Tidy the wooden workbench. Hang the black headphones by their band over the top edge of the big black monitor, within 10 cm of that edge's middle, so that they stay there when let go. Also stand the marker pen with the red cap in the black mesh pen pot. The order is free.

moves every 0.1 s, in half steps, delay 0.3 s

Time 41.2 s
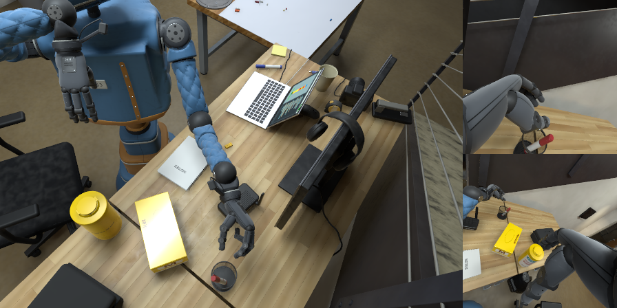C559 R414661384500600500513500401096t517487622i529606624m506607625r482607621e336628391 L512713297465544417411512544031t516477624i526430625m506429624r487460566e484725417

hold
hold
hold
hold
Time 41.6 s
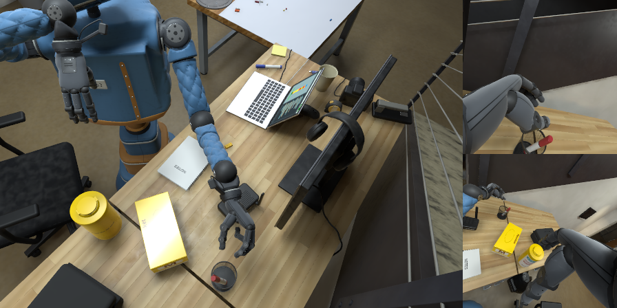C559 R414661384500600500513500401096t517487622i529606623m506607625r482607621e336628391 L513712297465544417411512544031t516477624i526430625m506429624r487460566e486725417

hold
hold
hold
hold
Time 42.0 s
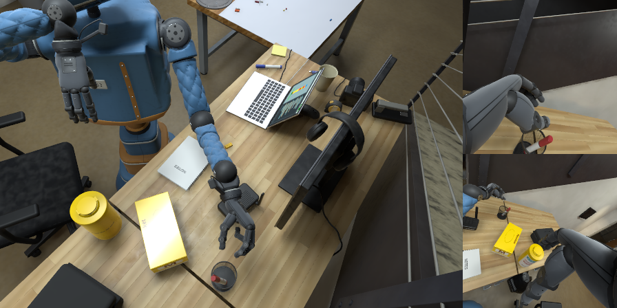C559 R414661384500600500513500401096t517487622i529606624m506607625r482607621e336628391 L513712297465544417411512544031t516477624i526430625m506429624r487460566e486725417

hold
hold
hold
hold
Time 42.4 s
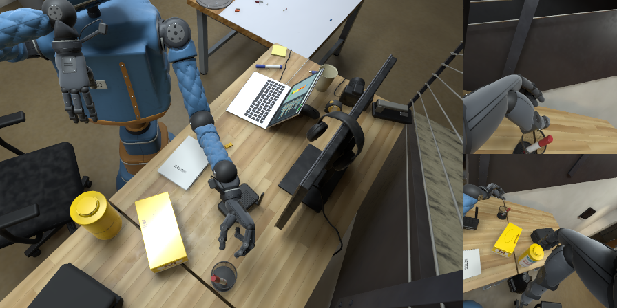C559 R414661384500600500513500401096t517487622i529606624m506607625r482607621e336628391 L513712297465544417411512544031t516477624i526430625m506429624r487460566e486725417

done
